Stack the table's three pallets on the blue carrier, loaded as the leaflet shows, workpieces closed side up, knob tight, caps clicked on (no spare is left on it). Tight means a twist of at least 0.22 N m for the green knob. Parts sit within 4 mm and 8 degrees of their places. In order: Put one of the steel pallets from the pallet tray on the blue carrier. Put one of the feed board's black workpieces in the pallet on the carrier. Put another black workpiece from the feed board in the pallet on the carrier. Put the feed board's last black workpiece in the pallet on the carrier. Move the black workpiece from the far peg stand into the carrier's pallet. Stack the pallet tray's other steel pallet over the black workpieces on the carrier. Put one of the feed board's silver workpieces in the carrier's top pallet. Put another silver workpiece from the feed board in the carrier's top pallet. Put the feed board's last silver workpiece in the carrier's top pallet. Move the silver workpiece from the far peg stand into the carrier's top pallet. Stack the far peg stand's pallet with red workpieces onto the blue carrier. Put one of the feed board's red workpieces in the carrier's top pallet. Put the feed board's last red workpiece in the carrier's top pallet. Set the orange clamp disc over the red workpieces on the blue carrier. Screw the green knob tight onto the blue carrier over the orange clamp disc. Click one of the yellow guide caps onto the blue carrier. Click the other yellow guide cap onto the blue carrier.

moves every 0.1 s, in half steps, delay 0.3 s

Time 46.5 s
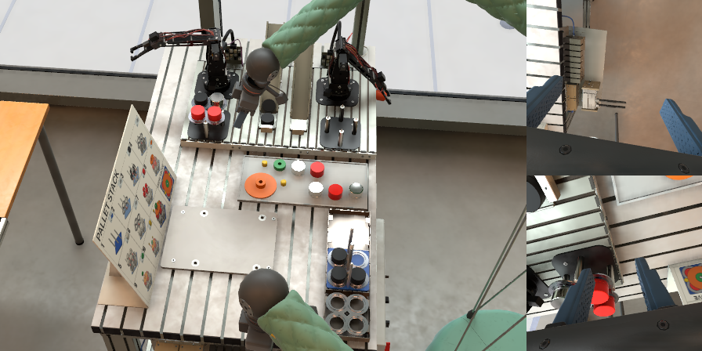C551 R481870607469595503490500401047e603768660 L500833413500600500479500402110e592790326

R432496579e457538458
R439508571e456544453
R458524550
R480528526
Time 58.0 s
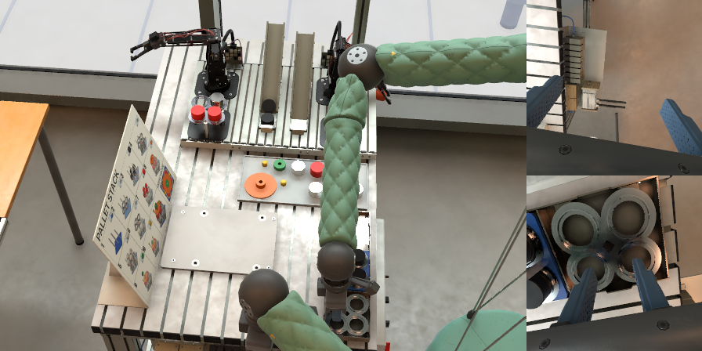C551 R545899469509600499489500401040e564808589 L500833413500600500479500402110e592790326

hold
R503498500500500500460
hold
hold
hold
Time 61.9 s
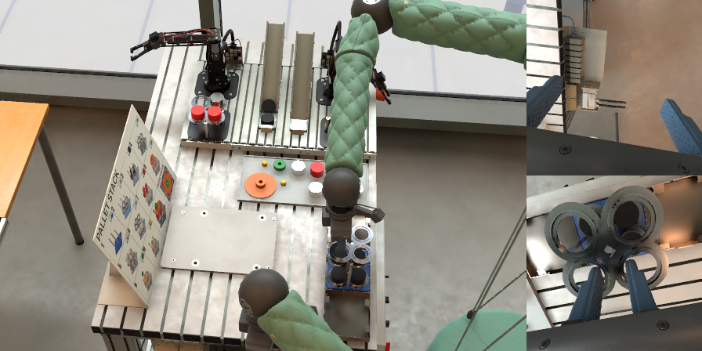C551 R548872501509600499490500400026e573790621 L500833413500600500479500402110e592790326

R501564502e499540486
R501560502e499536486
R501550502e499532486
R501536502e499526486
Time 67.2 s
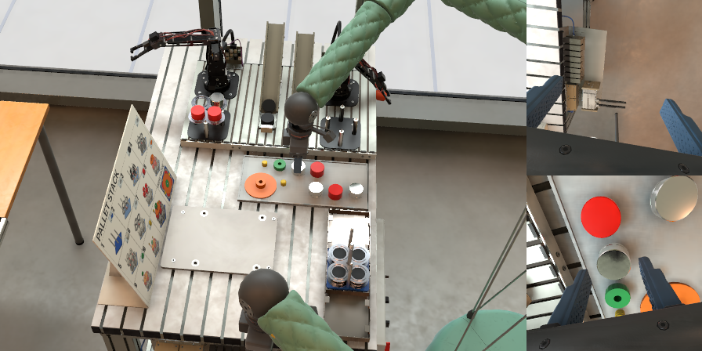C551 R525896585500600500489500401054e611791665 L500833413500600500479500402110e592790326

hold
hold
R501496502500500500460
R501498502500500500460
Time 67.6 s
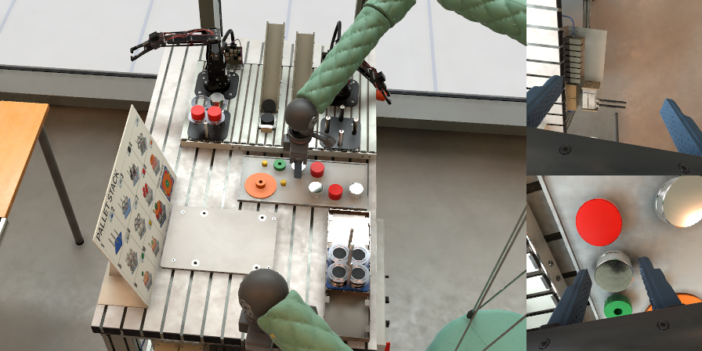C551 R525901585501600500489500401054e610794664 L500833413500600500479500402110e592790326

R501498502498500501460
R502498503498500501460
R504498502500500500490
R503498500500500500490
R503498500500500500490
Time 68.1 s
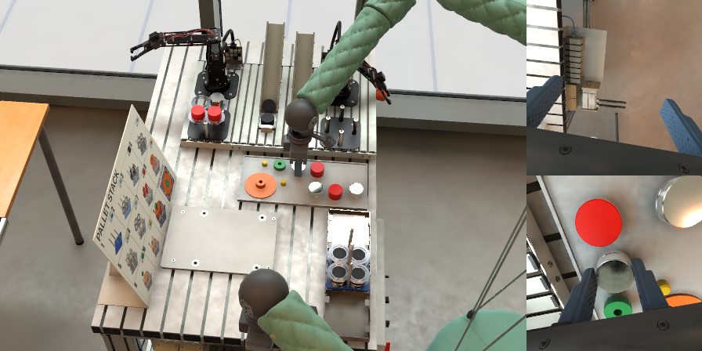C551 R525901585500600500489500401039e611794664 L500833413500600500479500402110e592790326

hold
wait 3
R501482502
R502464499
R506442482e489476496
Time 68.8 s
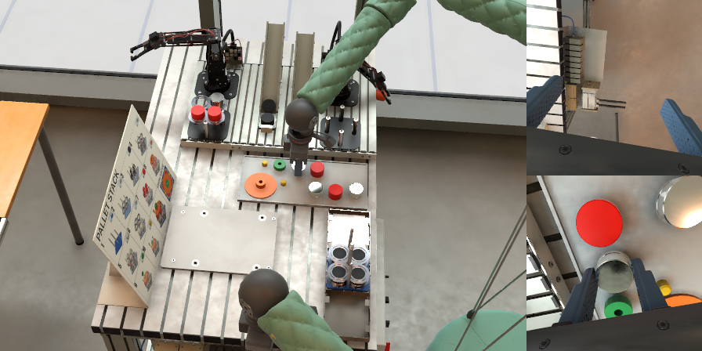C551 R525901585500600500489500401039e611794664 L500833413500600500479500402110e592790326

R515434458e483476491
R523450429e466486476
R530478408e453502463
R531490397
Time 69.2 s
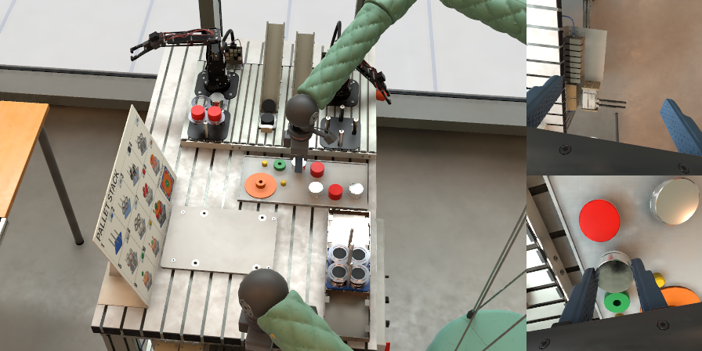C551 R526895584500600500489500401039e611791665 L500833413500600500479500402110e592790326

R531490397
R532490399
R534490400e445510446
R533490396
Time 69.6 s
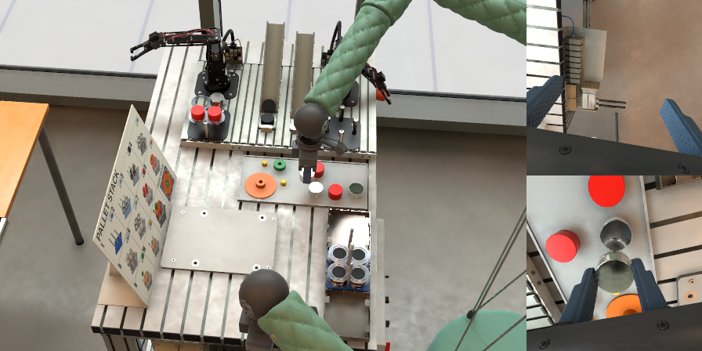C551 R531888565500600500489500401039e604789659 L500833413500600500479500402110e592790326

R531488397
R531488397
R531488400e446512431
R527490395e442512419
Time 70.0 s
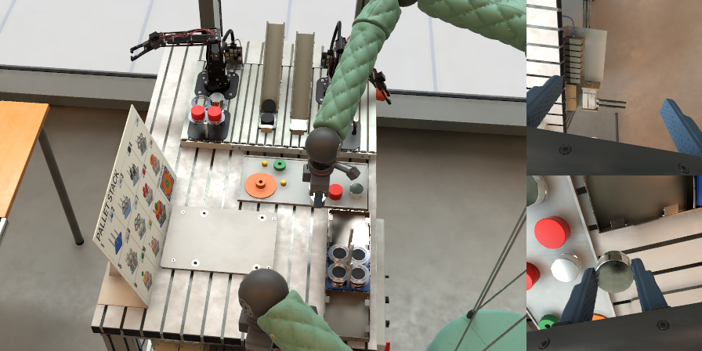C551 R537886543500600500489500401039e594791650 L500833413500600500479500402110e592791326

R519492394e444518415
R510496393e445522411
R504498395e449520408
R513500409
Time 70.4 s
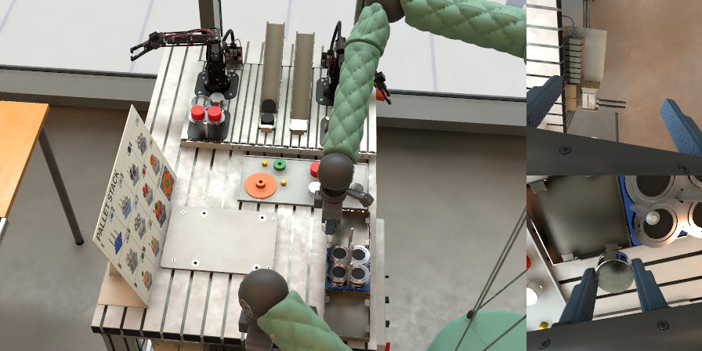C551 R543884521500600500489500401039e583794636 L500833413500600500479500402110e592790326

R523506432
R521512466
R514516489
R507512499
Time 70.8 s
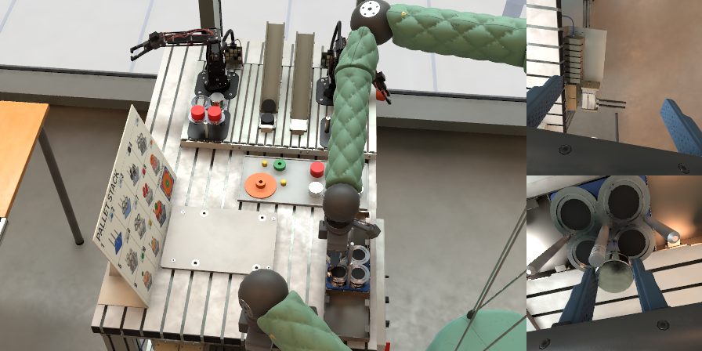C551 R545885497501600500489500401039e572798616 L500833413500600500479500402110e592790326

hold
R501498502
hold
hold
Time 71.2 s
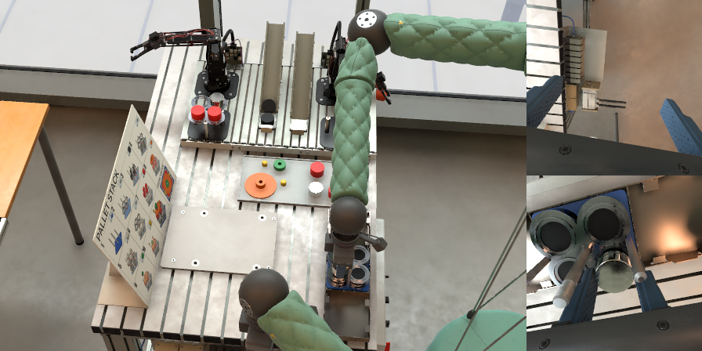C551 R548888494500600500489500401039e571800614 L500833414500600500479500402110e592790326

hold
hold
hold
hold
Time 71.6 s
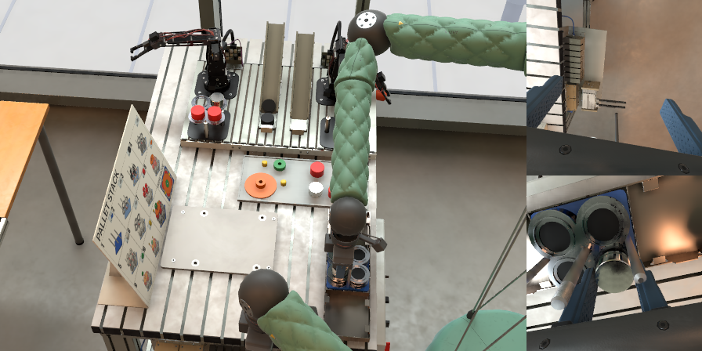C551 R548888494500600500489500401039e571800614 L500833413500600500479500402110e592790326

R501496502
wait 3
R502502503
R502506503
R501508502
R500508500
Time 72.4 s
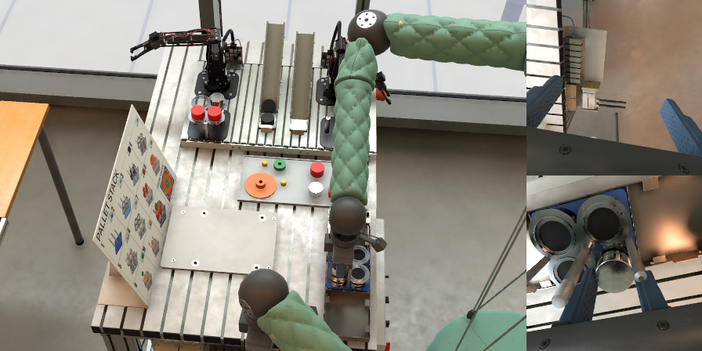C551 R547888494500600500489500401039e571800614 L500833413500600500479500402110e592790326

hold
hold
hold
hold
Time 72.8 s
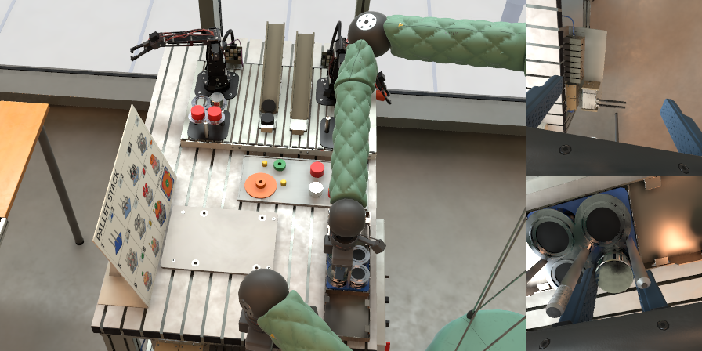C551 R547890494501600500489500401039e572802614 L500833413500600500479500402110e592790326

R504498502500500500514
R504498502500500500507
hold
R501498502
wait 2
R501488502
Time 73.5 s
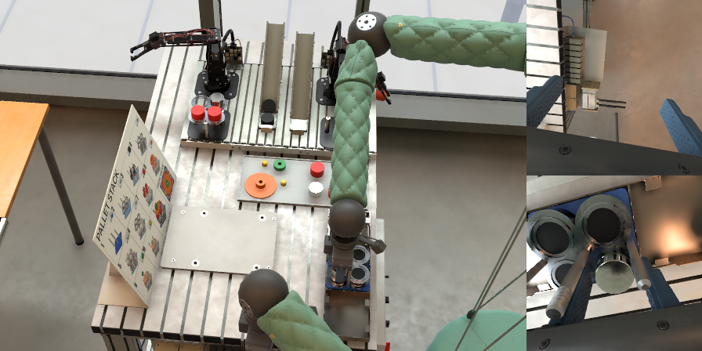C551 R547890494501600500489500401046e572802614 L500833413500600500479500402110e592790326

R498474501
R498462517
R497456545e510470533
R499462577500500500508e525466562
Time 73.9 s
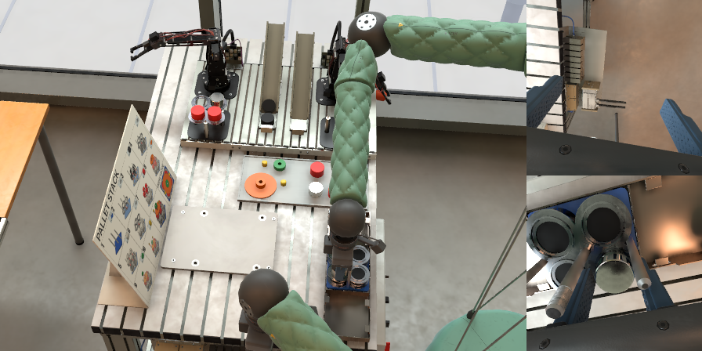C551 R547890494501600500489500401046e572801614 L500833413500600500479500402110e592790326

R501478596e538478574
R502492607e547490580
R501496611e550488577
R496500609e552490573
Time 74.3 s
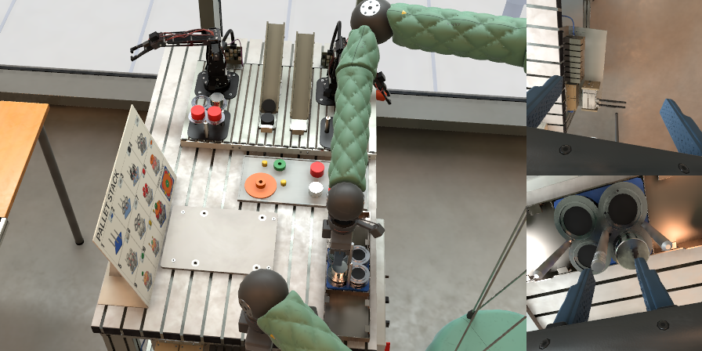C551 R546881505500600500489500401046e577794627 L500833413500600500479500402110e592790326

R490504607e553494568
R484510609e552498561
R478514606e549498553
R476518605e546500546
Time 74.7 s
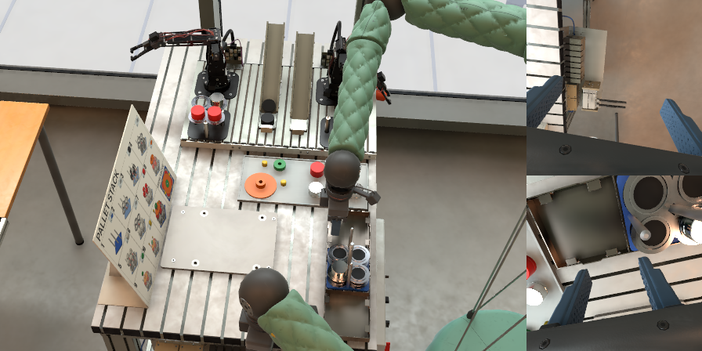C551 R546881525500600500489500401054e586792640 L500833414500600500479500402110e592790326

R476518605e546496546
R479524597
R482534580
R489540554
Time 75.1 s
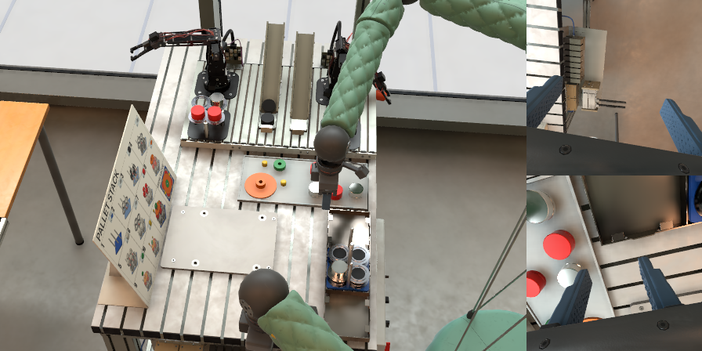C551 R540885550501600500489500401054e601790656 L500833413500600500479500402110e592790326

R494532525
R501522507
R501508502
hold
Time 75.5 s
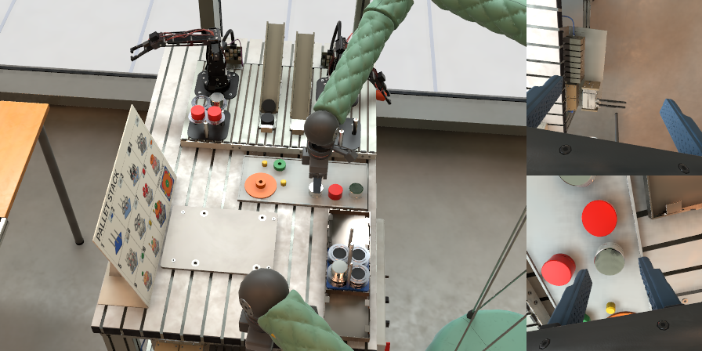C551 R536892565501600500489500401054e606793661 L500833413500600500479500402110e592790326

hold
hold
R504512502
R504524502e489512489
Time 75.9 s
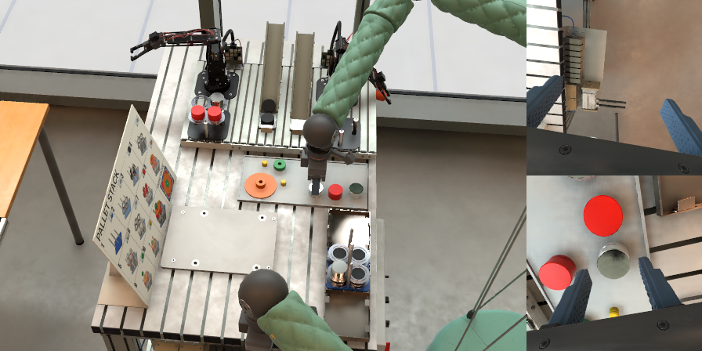C551 R536894565501600500489500401054e606793661 L500833413500600500479500402110e592790326

R504528502
R501522502
R503514500
hold
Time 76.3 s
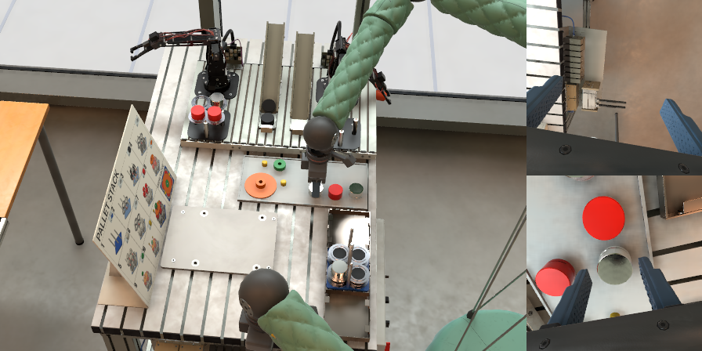C551 R537899566501600500489500401054e606795660 L500833413500600500479500402110e592790326

hold
R501496502498498501460
R501498502498498501460
R503498500500500500460
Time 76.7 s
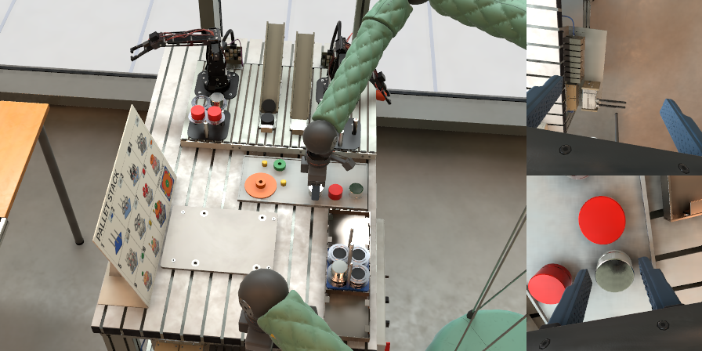C551 R537901565501600500489500401054e606796660 L500833413500600500479500402110e592790326

R503498500500500500460
R503498500500500500490
R501498502500500500490
R501498502500500500490
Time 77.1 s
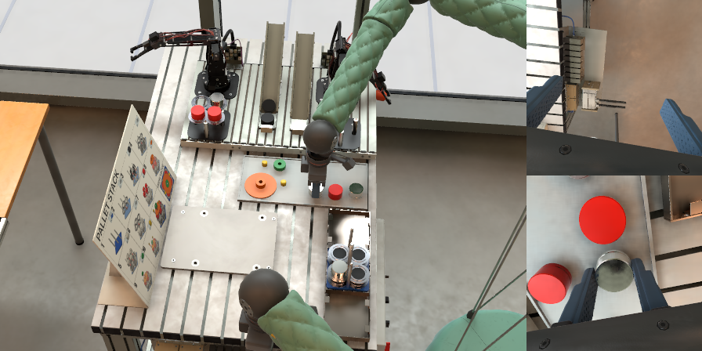C551 R537901565500600500490500401039e606796660 L500833413500600500479500402110e592790326

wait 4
R504482502
R504464499
R505444484
R508434461e474474482
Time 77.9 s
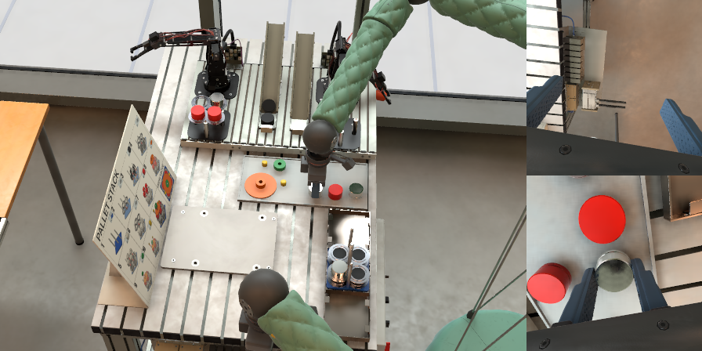C551 R536901565501600500490500401039e606796660 L500833413500600500479500402110e592790326

R513446432e457486465
R517472405e444504447
R518488397e438516437
R519486394e437516432
